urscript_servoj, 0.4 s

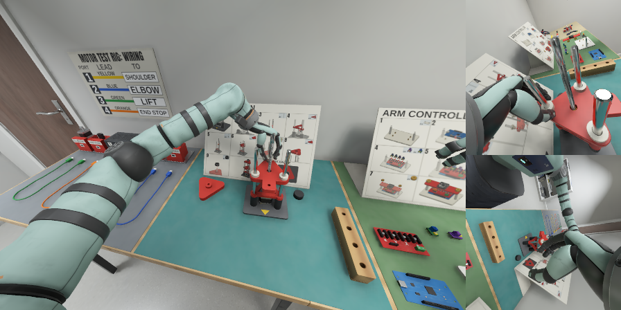R joints 78 93 -33 97 -76 102 70, 469 -298 292, 41 12 -91, -28 96 0, 36, tips 13 15 104, 20 63 105, 5 63 105. L joints 94 38 -55 66 134 -87 15, 585 6 168, -31 -15 -94, -46 89 0, 17, tips 13 -24 104, 21 -53 105, 5 -55 105. Torso joints 185. Base. Camera 191 19 465, 77 20 -60, 22 -97 -5
servoj([1.3553, 1.6201, -0.5750, 1.6920, -1.3292, 1.7828, 1.2231]) # right
rq_move(142) # right
set_thumb([0.013, 0.015, 0.104]) # right
set_index([0.020, 0.063, 0.105]) # right
set_middle([0.005, 0.063, 0.105]) # right
servoj([1.6479, 0.6678, -0.9556, 1.1503, 2.3461, -1.5216, 0.2664]) # left
rq_move(200) # left
set_thumb([0.013, -0.024, 0.104]) # left
set_index([0.021, -0.053, 0.105]) # left
set_middle([0.005, -0.055, 0.105]) # left
set_torso([0.185])
set_base([0.000, 0.000, 0.0000])

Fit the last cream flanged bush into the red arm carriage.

set_thumb([0.012, 0.014, 0.104]) # right
servoj([1.6432, 0.6683, -0.9554, 1.1527, 2.3423, -1.5188, 0.2637]) # left
rq_move(247) # left
set_thumb([0.014, -0.029, 0.104]) # left
set_index([0.020, -0.051, 0.105]) # left
set_middle([0.005, -0.052, 0.105]) # left
set_base([0.000, 0.000, -0.0001])
